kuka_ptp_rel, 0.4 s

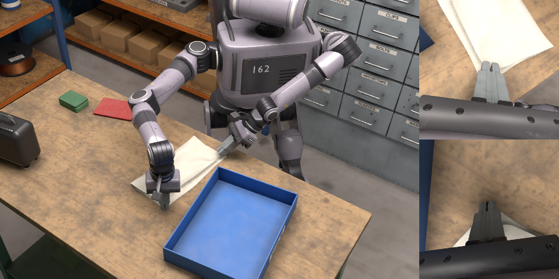R joints 82 47 -67 59 -104 102 14, 549 -428 19, 1 0 -100, -9 -100 0, 2. L joints 121 -13 -123 91 134 -11 171, 360 -217 24, 6 -69 -72, -100 -9 0, 2. Torso joints 264. Camera 1512 -472 1146, -73 13 -67, 17 99 1

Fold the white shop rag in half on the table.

R: PTP_REL {A1 0.35, A2 -1.25, A3 -0.19, A4 -1.44, A5 -0.29, A6 -0.14, A7 -0.17}
R: GRIP(3.5)
L: PTP_REL {A1 -0.11, A2 0.35, A3 0.02, A4 0.13, A5 -0.10, A6 -0.11, A7 -0.19}
L: GRIP(0.0)
